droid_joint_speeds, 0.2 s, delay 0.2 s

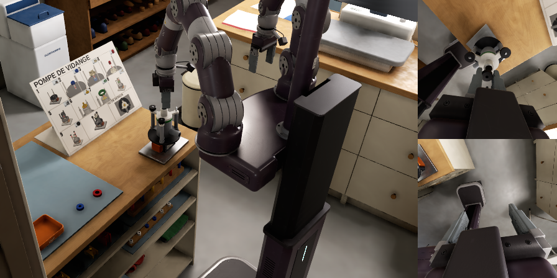R joints 28 -5 26 127 0 33 -29, 278 -307 310, 0 0 -100, 0 -100 0, 94. L joints -23 31 24 92 0 32 73, 436 31 214, 0 0 -100, 78 -63 0, 24. Torso joints 885. Base. Camera -576 998 1159, 50 -61 -62, -74 -67 6

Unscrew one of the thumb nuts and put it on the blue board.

[0.00, 0.00, 0.00, 0.00, 0.00, 0.00, 0.00, 0.00, 0.58, 0.08, 0.12, 0.03, -0.03, -0.21, -1.10, 1.00, 0.000, 0.000, 0.000, 0.00]
